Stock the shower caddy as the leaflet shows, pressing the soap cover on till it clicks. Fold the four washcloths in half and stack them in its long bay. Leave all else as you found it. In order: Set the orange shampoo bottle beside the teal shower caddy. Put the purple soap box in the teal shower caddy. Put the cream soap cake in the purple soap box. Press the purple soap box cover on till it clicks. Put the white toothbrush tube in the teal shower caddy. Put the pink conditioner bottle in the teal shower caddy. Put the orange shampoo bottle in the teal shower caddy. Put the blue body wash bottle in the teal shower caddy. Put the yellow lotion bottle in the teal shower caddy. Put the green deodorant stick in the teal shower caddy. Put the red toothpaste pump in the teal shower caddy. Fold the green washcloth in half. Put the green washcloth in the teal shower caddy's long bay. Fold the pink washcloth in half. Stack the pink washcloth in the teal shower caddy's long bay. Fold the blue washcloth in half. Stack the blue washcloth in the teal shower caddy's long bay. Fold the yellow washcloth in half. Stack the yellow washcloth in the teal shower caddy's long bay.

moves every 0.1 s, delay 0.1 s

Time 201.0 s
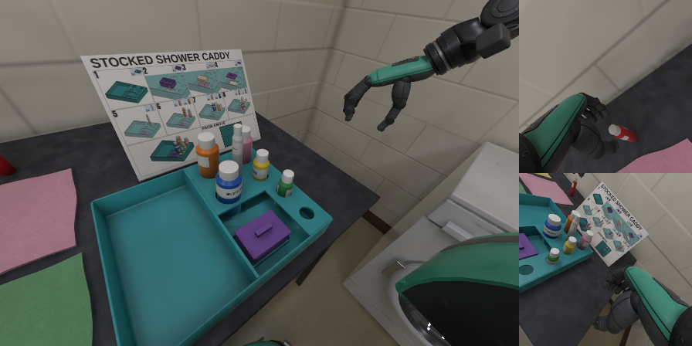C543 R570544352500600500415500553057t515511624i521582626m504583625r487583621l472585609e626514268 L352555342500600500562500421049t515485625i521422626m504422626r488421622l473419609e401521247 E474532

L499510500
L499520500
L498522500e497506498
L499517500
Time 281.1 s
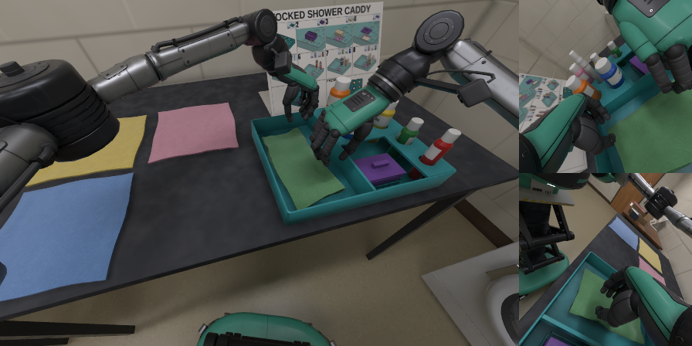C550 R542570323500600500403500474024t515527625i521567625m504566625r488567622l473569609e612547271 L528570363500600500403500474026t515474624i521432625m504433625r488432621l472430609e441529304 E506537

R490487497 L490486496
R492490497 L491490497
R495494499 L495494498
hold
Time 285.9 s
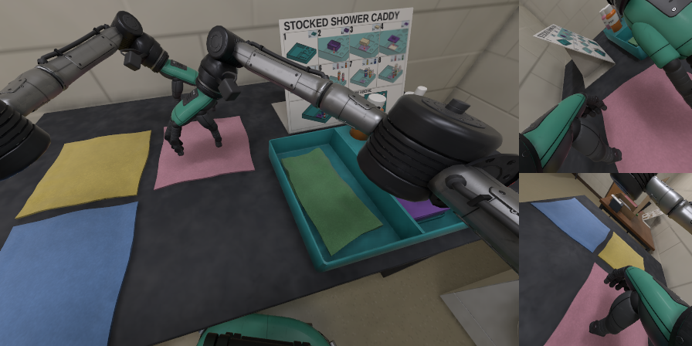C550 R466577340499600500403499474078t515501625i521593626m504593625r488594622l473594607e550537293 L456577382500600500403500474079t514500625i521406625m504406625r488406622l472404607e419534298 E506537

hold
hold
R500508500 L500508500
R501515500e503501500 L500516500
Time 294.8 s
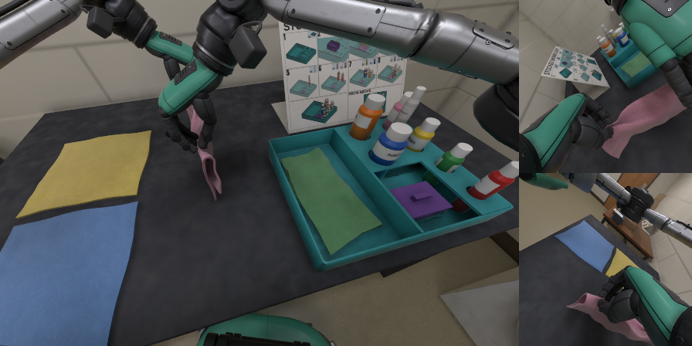C550 R476557318499600500403499474002t516540622i521557625m504556624r488553622l473584609e574520292 L466557359501600500403501474003t516461624i522443625m504443626r488449622l472447609e401529286 E506537

hold
hold
hold
hold
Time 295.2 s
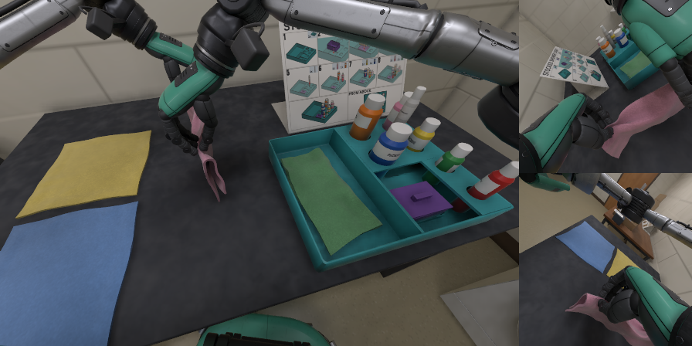C550 R476557317499600500403499474002t516540622i521557625m504556624r488553622l473584609e574520292 L466557359501600500403501474003t516461624i522443625m504443626r488449622l472447609e401529286 E506537

hold
hold
hold
hold
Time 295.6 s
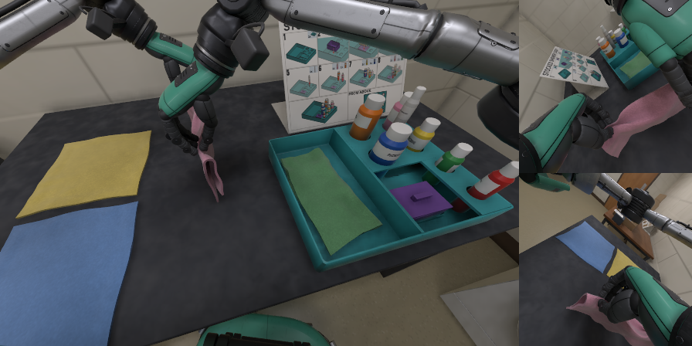C550 R476557317499600500403499474002t516540622i521557625m504556624r488553622l473584609e574520292 L466557359501600500403501474003t516461624i522443625m504443626r488449622l472447609e401529286 E506537

hold
hold
hold
hold
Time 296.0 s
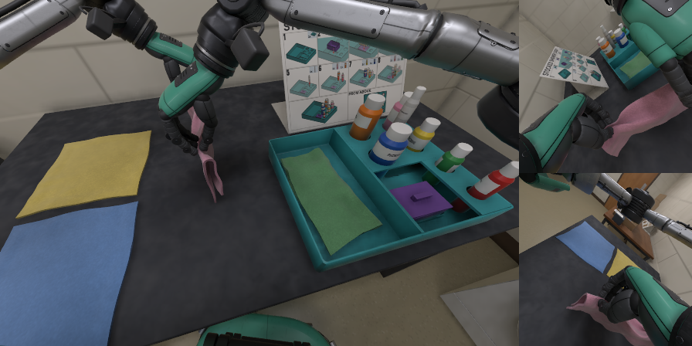C550 R476557317499600500403499474002t516540622i521557625m504556624r488553622l473584609e574520292 L466557359501600500403501474003t516461624i522443625m504443626r488449622l472447609e401529286 E506537

hold
hold
hold
hold
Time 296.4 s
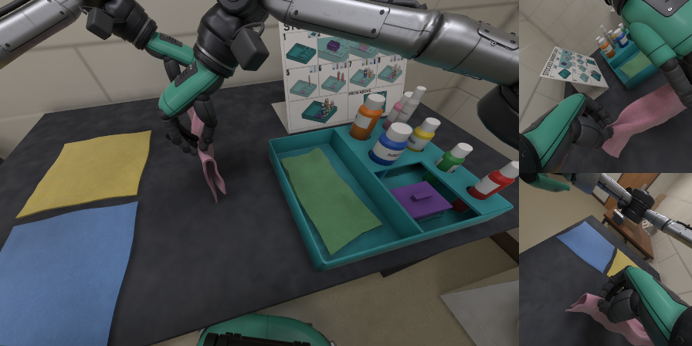C550 R476557317499600500403499474002t516540622i521557625m504556624r488553622l473584609e574520292 L466557359501600500403501474003t516461624i522443625m504443626r488449622l472447609e401529286 E506537

hold
hold
hold
hold
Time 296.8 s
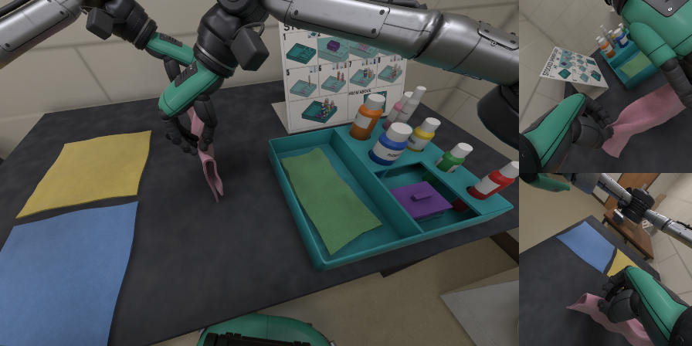C550 R476557317499600500403499474002t516540622i521557625m504556624r488553622l473584609e574520292 L466557359501600500403501474003t516461624i522443625m504443626r488449622l472447609e401529286 E506537

hold
hold
hold
R494495498 L494494498
R488490497 L488489496
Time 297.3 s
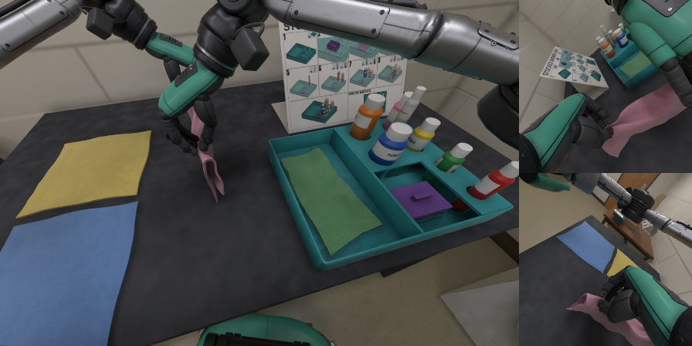C550 R476556317499600500403499474002t516540622i521557625m504556624r488553622l473584609e573520292 L465556359501600500403501474003t516461624i522443625m504443626r488449622l472447609e401529285 E506537

R482490495 L482489495
R479493494 L478494494e490496490
R477497493 L477499493
R478500494 L478504493
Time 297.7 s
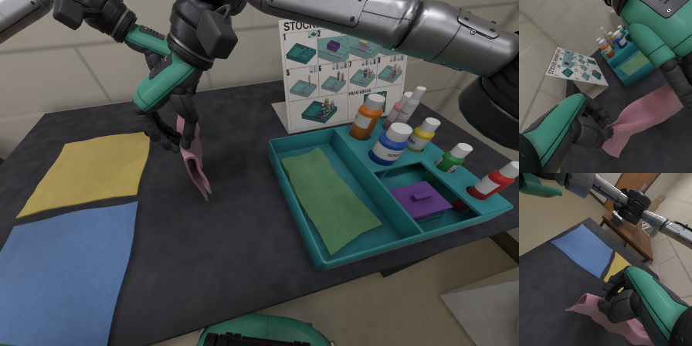C550 R467553315499600500403499474002t516540622i521557625m504556624r488553622l473584609e566518293 L457554357501600501403501474003t516461624i522443625m504443626r488449622l472447609e397528281 E506537

R481503495 L481509494
R487506496 L486514496
R497512499e501502500 L496518499
R506518501 L506519502
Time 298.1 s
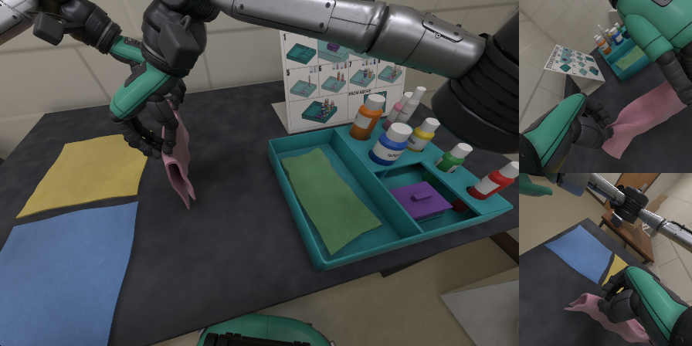C550 R462556313500600500403500474002t516540622i521557625m504556624r488553622l473584609e562519293 L451559355501600500403501474003t516461624i522443625m504443626r488449622l472447609e394530278 E506537

R513520503 L513520503
R515520504 L515518503
R516518504 L516517504
R517516504 L517514505
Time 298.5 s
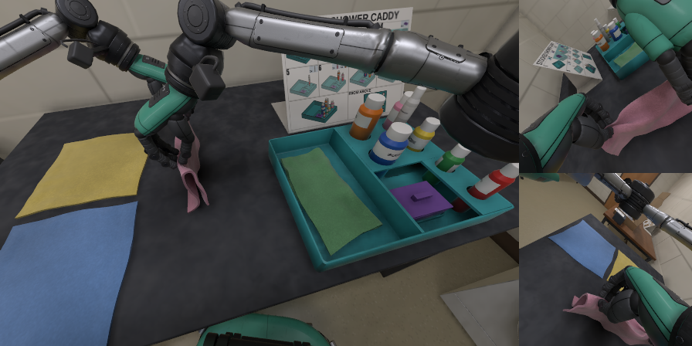C550 R467565315499600500403499474002t516540622i521557625m504556624r488553622l473584609e568523293 L457567356501600500403501474003t516461624i522443625m504443626r488449622l472447609e395532280 E506537

R518515504 L519513505e508501508
R519514505 L519512505
R519514505 L519511505
R519515504 L518513504
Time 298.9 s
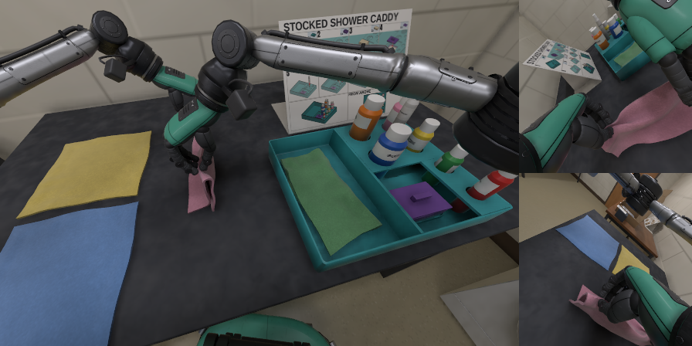C550 R475571317499600500403499474002t516540622i521557625m504556624r488553622l473584609e574527293 L465573359501600500403501474003t516461624i522443625m504443626r488449622l472447609e399534284 E506537

R518516504e515506497 L518514504
R517517505e514505497 L517514504
R517517504 L516515504
R516517504 L516515504
